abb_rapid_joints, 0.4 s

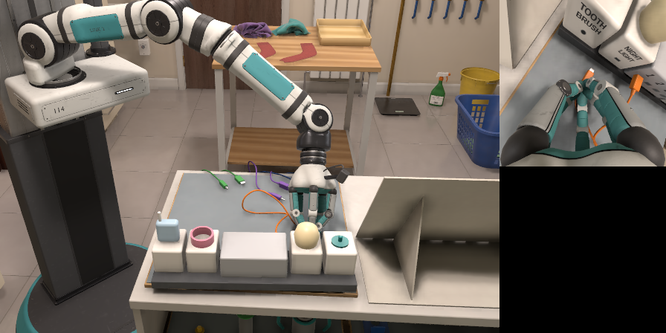R joints -30 70 56 131 -55 33, 778 229 880, 44 -46 -77, -85 -49 -19, 2, tips 0 -7 147, 10 -2 148, 3 7 147, -8 10 145, -11 -3 145. Torso joints 733. Base. Camera 1299 -415 1560, -63 56 -53, 67 75 0
MoveAbsJ [-29.6,70.4,55.5,130.5,-54.7,33.5], vmax, fine, tool0;
g_MoveTo 1.7;
Set_thumb [0.0,-7.0,146.8];
Set_index [9.8,-2.0,148.4];
Set_middle [3.0,6.5,146.7];
Set_ring [-7.8,9.6,144.7];
Set_little [-10.8,-2.6,145.0];
Set_torso [732.5];
Set_base [0.0,0.0,0.0];

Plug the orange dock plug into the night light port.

MoveAbsJ [-29.5,69.0,58.2,129.0,-52.3,33.3], vmax, fine, tool0;
g_MoveTo 0.0;
Set_thumb [0.0,2.4,141.4];
Set_index [-8.2,3.0,137.4];
Set_middle [-4.4,-5.9,138.3];
Set_ring [-1.2,2.1,139.2];
Set_little [0.3,0.4,138.6];
Set_base [0.1,0.0,0.0];
